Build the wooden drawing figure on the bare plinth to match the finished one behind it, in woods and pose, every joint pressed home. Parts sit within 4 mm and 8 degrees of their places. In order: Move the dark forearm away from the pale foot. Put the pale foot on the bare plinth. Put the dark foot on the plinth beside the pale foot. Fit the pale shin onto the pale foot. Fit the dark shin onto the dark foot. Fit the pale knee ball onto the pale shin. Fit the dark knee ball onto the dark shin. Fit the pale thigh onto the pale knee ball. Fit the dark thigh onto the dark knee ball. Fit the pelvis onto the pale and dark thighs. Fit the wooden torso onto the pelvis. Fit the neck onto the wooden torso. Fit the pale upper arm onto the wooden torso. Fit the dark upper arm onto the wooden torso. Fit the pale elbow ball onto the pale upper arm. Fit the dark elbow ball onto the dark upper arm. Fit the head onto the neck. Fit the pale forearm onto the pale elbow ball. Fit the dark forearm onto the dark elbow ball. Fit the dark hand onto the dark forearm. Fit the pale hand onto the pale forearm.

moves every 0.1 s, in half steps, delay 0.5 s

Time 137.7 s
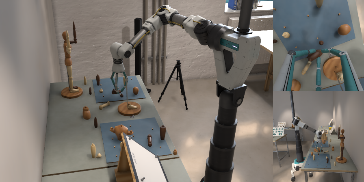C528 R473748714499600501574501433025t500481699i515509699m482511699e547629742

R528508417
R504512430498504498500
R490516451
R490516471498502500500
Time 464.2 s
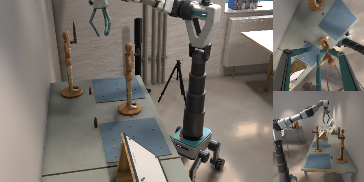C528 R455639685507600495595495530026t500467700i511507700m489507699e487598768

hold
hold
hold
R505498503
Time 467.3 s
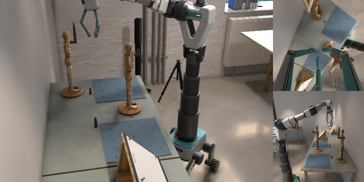C528 R437641679500600501598500518030t500478700i519511700m482510700e473597759

B522487501
B510494500
hold
hold
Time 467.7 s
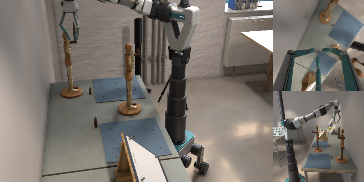C528 R411642671501600501598499518030t500478700i519511699m482510700e449597751

hold
hold
hold
hold
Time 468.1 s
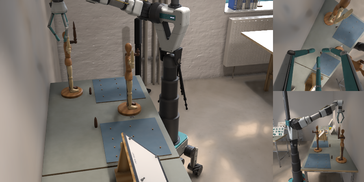C528 R400642666501600501598499518030t500478700i519511699m482510700e438596746

hold
hold
hold
hold
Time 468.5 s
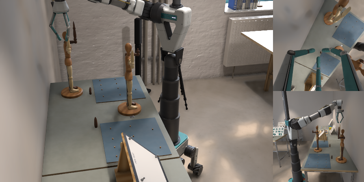C528 R402641666500600501598499519030t500478700i519511699m482510700e438597746

R506488501
R508486498
R515504493500504500500
R522534487500510500500
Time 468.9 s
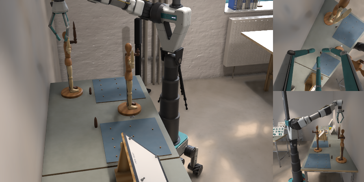C528 R401641667501600501598499518030t500478700i519511699m482510700e438597746

R531570479500516500500
R538594474500524500500e481540508
R543612471500528500500e481544506
R547618468500532500500
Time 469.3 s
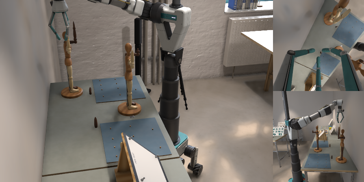C528 R402640666501600501598499518030t500478700i519511699m482510700e438596746

R550620467500534500500
R550620465498538500500
R550620465498538500500e493550485
R550620465498540500500e498546478
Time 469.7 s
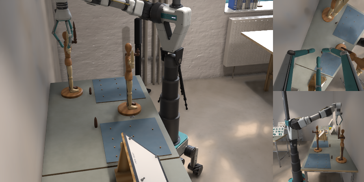C528 R406653662500600501600499508030t500478700i519511699m482510700e436600747

R552620465500540500500
R552620463500540500500
R552620463498538500500
R552620463498538500500e511554465
